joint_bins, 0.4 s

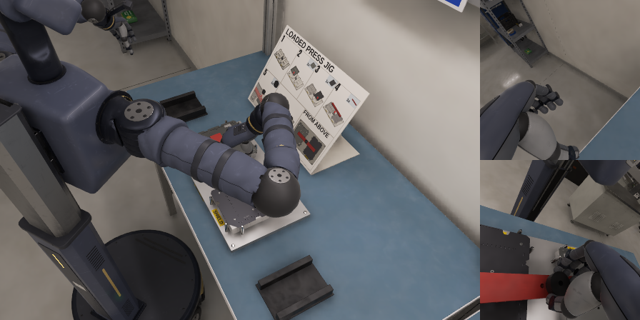R joints 92 99 -103 125 121 -83 -95, 263 -347 85, 0 0 -100, -43 90 0, 33, tips 15 22 125, 21 70 126, 4 70 126, -12 66 122, -27 70 110. L joints 92 56 -87 123 55 -87 106, 532 214 177, 14 -22 -96, -83 -55 1, 68, tips 15 -5 125, 21 -87 125, 4 -88 125, -12 -89 122, -27 -89 109. Torso joints 683. Base. Camera -365 -689 897, 59 31 -75, 45 -89 -1

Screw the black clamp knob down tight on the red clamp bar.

128 128 128 128 128 128 129 42 129 146 123 127 116 125 128 121 126 128 126 128 128 125 128 128 128 128 128 128 128 128 179 128 128 128 128 128 128 128 128 128 128 128 128 128 128 128 128 128 128 128
